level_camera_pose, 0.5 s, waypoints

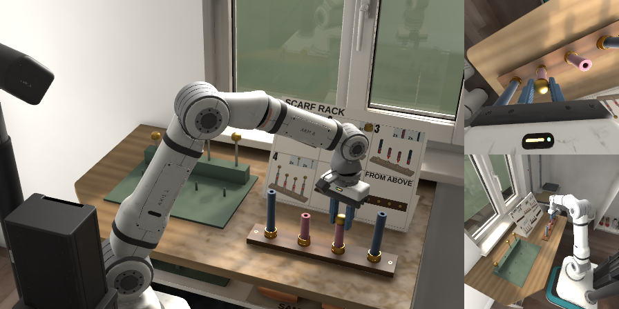R 258 925 1245, -1 100 -1, -75 0 66, 30. Base. Camera 1038, -1 51 86, 100 1 0
R564731561499600499425500566030 B500500500

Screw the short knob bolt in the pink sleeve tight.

R564731561499600499440500580025
